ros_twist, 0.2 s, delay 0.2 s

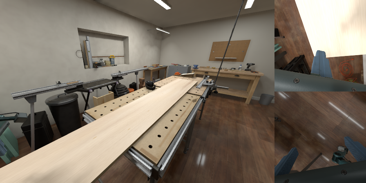R 283 -443 187, 20 -19 -96, -92 -36 -12, 110. L 282 533 139, 13 22 -97, -82 -52 -24, 0. Base. Head 11 20. Camera 121 18 458, 92 18 -35, 19 -98 0

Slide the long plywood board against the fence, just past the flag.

right_twist: {linear: {x: 0.000, y: 0.000, z: 0.000}, angular: {x: 0.00, y: 0.00, z: 0.00}}
right_gripper: {position: 0.110}
left_twist: {linear: {x: -0.093, y: 0.067, z: -0.066}, angular: {x: -0.10, y: -0.02, z: 0.66}}
left_gripper: {position: 0.000}
cmd_vel: {linear: {x: 0.000, y: 0.000}, angular: {z: 0.00}}
head: {pan: 0.00, tilt: 0.00}
